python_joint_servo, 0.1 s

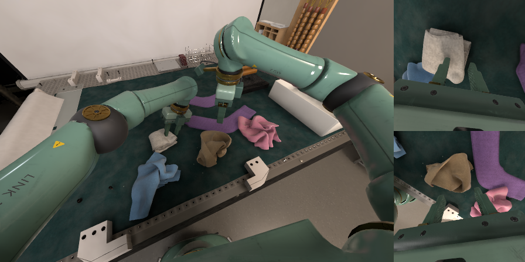R joints 94 39 -70 106 139 -135 53, 487 -177 984, 0 0 -100, 89 -45 0, 60. L joints 95 -17 -110 32 134 -119 106, 561 8 842, -11 37 -92, 27 -88 -39, 39. Torso joints 259. Base. Camera 175 -18 1290, 63 -15 -76, -23 -97 0
right.servo_j([1.636, 0.682, -1.227, 1.853, 2.424, -2.355, 0.925])
right.gripper.move(0.060)
left.servo_j([1.665, -0.296, -1.920, 0.566, 2.332, -2.072, 1.858])
left.gripper.move(0.039)
torso.move(0.259)
base.move(0.000, 0.000, 0.000)

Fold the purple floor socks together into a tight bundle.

left.servo_j([1.727, -0.234, -1.880, 0.688, 2.351, -2.052, 1.887])
left.gripper.move(0.043)
